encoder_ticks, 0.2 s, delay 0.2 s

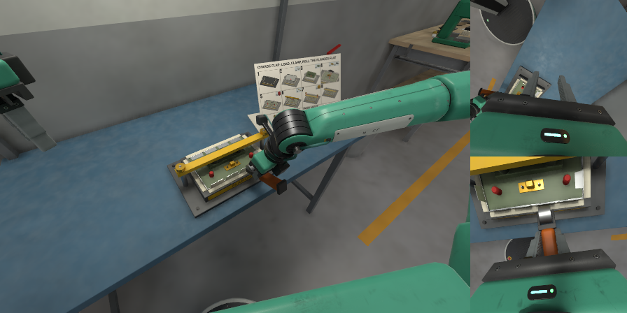R joints 111 47 -115 132 -102 64 60, 479 -155 959, 28 14 -95, 44 -90 0, 28. L joints 128 57 -93 118 122 -105 -156, 424 261 1203, 0 0 -100, 65 76 0, 41. Torso joints 603. Base. Head -10 45. Camera 135 -14 1396, 69 -12 -71, -17 -98 0
3316,2586,740,3547,891,2777,2736,28,3505,2699,991,3396,3440,853,275,41,603,0,0,2048,1934,2560

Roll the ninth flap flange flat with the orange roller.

3298,2579,729,3553,842,2774,2796,0,3504,2700,990,3398,3439,854,276,41,604,0,0,2048,1934,2560
